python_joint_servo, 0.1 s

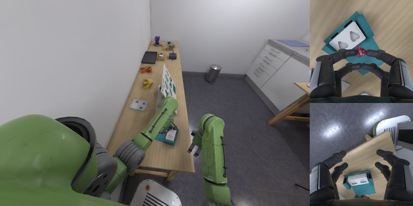R joints -17 -32 81 66 115 153 -37, 419 -94 97, 0 0 -100, -98 18 0, 72, tips 18 -44 146, 18 44 146, -18 44 147, -18 -44 147. L joints -12 -24 88 41 56 -142 33, 455 115 78, -8 1 -100, -82 57 7, 18, tips 18 17 131, 18 -17 131, -18 -6 130, -18 7 130. Torso joints 692. Base. Head 24 47. Camera 105 33 739, 62 28 -73, 41 -91 0
right.servo_j([-0.300, -0.561, 1.416, 1.151, 2.009, 2.677, -0.648])
right.gripper.move(0.072)
right.move_thumb(0.018, -0.044, 0.146)
right.move_index(0.018, 0.044, 0.146)
right.move_middle(-0.018, 0.044, 0.147)
right.move_ring(-0.018, -0.044, 0.147)
left.servo_j([-0.213, -0.414, 1.531, 0.720, 0.973, -2.477, 0.576])
left.gripper.move(0.018)
left.move_thumb(0.018, 0.017, 0.131)
left.move_index(0.018, -0.017, 0.131)
left.move_middle(-0.018, -0.006, 0.130)
left.move_ring(-0.018, 0.007, 0.130)
torso.move(0.692)
base.move(0.000, 0.000, 0.000)
head.move(0.424, 0.824)

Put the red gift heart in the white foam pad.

right.servo_j([-0.300, -0.563, 1.424, 1.147, 2.005, 2.682, -0.652])
right.move_index(0.018, 0.045, 0.146)
right.move_middle(-0.018, 0.045, 0.147)
right.move_ring(-0.018, -0.045, 0.147)
left.servo_j([-0.260, -0.398, 1.515, 0.702, 0.973, -2.458, 0.703])
left.gripper.move(0.003)
left.move_thumb(0.018, 0.014, 0.129)
left.move_index(0.018, -0.012, 0.129)
left.move_middle(-0.018, -0.003, 0.128)
left.move_ring(-0.018, 0.004, 0.129)
torso.move(0.691)
